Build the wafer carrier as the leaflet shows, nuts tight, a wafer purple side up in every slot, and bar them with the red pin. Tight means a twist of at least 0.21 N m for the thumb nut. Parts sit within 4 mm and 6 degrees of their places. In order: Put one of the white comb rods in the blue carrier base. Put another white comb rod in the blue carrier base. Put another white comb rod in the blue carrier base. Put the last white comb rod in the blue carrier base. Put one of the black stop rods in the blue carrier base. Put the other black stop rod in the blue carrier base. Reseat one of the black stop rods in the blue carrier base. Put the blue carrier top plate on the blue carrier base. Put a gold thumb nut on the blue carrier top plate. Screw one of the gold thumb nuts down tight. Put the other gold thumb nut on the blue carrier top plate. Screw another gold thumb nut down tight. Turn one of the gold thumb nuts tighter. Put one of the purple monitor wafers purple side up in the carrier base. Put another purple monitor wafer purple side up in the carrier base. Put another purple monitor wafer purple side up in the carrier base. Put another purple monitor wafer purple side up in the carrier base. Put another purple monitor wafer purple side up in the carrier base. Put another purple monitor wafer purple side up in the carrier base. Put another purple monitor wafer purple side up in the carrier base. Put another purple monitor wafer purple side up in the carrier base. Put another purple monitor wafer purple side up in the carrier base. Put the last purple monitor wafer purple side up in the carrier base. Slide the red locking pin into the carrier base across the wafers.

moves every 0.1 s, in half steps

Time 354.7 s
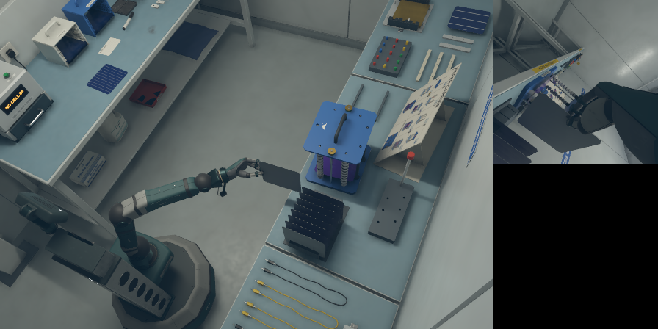C558 R455855452594500466534495594000t515542624i523552625m507552624e311858417

R438486434554506487500
R435492413566506483500
R440504402570504479500
R446512396568504475500
R452518391564502473500
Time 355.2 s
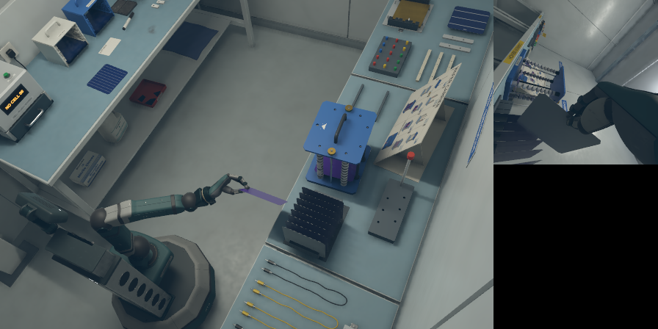C558 R438854432593504464531441575000t515542624i523552625m507552624e293857412

R455520388558502474500
R456524386552502474500
R456526386547502475500
R458528385542502476500
R456528386538502478500
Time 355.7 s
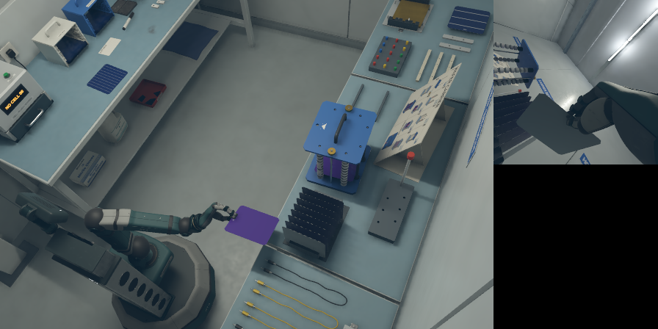C558 R426860405594499465514409540000t515542624i523552625m507552624e288858413

R456526386536502478500i498491496m498491495
R456524386533504481500
R456524386529506485500
R456520389526508488500
R458518396521510492500
